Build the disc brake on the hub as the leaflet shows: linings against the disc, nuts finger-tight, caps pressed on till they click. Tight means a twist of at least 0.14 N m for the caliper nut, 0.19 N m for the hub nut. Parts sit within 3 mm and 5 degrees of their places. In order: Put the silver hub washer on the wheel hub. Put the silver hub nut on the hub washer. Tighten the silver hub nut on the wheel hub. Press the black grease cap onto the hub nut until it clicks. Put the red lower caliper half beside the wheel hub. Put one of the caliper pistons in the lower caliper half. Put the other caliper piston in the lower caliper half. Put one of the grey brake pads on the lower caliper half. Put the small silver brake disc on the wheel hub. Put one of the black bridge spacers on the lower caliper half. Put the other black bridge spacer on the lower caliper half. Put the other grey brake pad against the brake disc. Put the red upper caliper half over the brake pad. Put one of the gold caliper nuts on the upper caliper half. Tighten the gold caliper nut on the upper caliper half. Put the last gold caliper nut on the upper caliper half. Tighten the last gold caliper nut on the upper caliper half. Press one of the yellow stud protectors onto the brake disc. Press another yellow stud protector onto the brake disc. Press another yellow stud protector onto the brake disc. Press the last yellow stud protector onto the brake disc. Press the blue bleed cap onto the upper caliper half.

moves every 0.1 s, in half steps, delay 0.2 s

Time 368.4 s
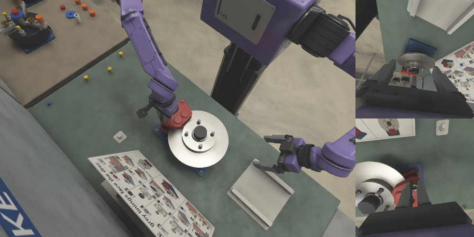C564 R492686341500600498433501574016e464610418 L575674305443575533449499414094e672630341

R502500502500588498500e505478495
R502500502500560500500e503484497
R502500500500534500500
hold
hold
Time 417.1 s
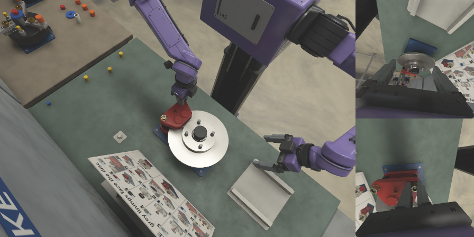C564 R510687362498600500568501574016e468590418 L575674306443575533449499414094e672630341

R508500494498576500500e516476491
R508500494498560500500
R506500493498538500500
hold
hold
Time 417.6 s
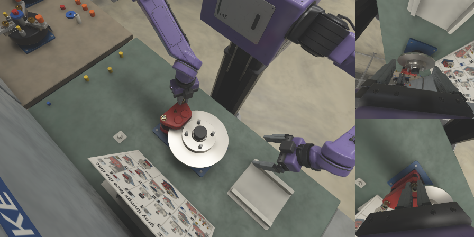C564 R511687363498600501596502529016e471585417 L575674306443575533449499414094e672630341

R506500493
hold
hold
R506500493498516500500
R506500493498532500500
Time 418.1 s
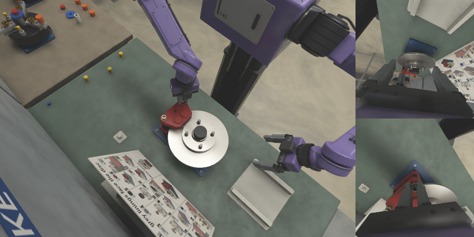C564 R511687363498600501597502524016e472584416 L575674306443575533449499414094e672630341

R506500493498556500500
R506500493498572500500e520478492
R506500493498584500500e525474491
R504500493498588500500e527474492
R504500493498576500500e527476492
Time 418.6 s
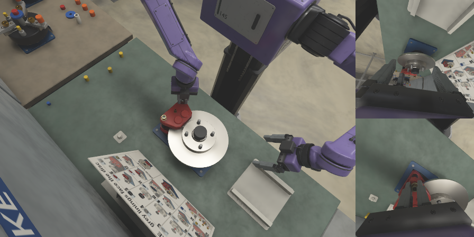C564 R512687363499600502599502486016e475581415 L575674306443575533449499414094e672630341

R504500493498560500500e522480493
R504500493498538500500e513488495
hold
hold
hold
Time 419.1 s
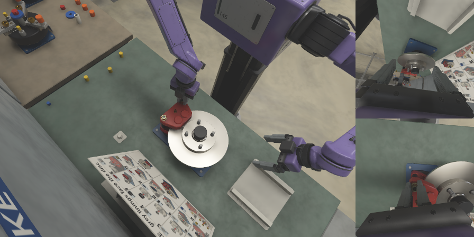C564 R512687362499600502586502450016e479577414 L575674306443575533449499414094e672630341

hold
R501500494498516500500
R501500494498532500500
R501500494498556500500
R501500494498572500500e531476491
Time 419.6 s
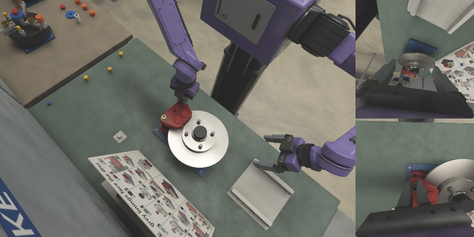C564 R513687362500600502582502443016e480576414 L575674306443575533449499414094e672630341

R501500494498584500500e537474490
R501500494498588500500e537476490
R501500494498578500500e535478492
R501500494498560502500e528484492
R501500496498538502500e520490494
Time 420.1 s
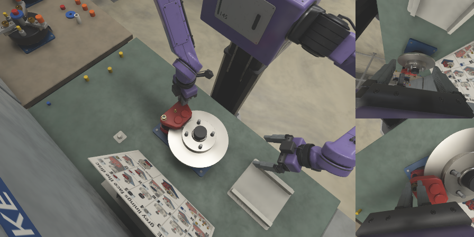C564 R513687361501600502540502408016e486571412 L575674306443575533449499414094e672630341

Re511494496
hold
hold
hold
R501500496500514500500
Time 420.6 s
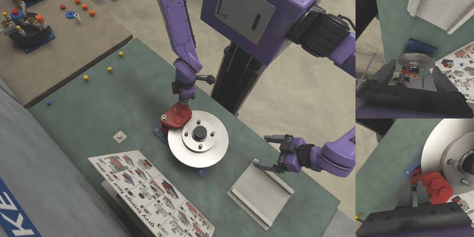C564 R513687361501600502524501403016e488570411 L575674306443575533449499414094e672630341

R501498496500532500500
R501500496500556500500
R501500496500574500500
R500500498500584500500
R500500498500586500500e541484491
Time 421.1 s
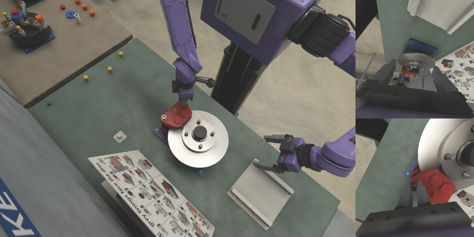C564 R513687361501600502498502400016e493568410 L575674306443575533449499414094e672630341

R500500498500576500500e534488494
R500500498500560500500e528492494
R500500498500538500500e519494496
Re509498498
hold
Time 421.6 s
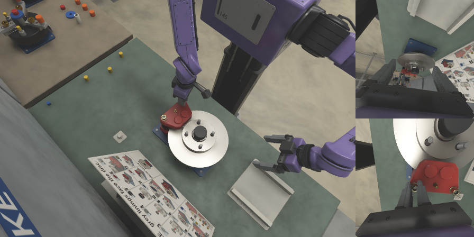C564 R513687360502600501451502413016e499565409 L575674306443575533449499414094e672630341

hold
hold
R500498500500500500514
R500496500500496500513
R500494500500478500500
R500496500500456500500
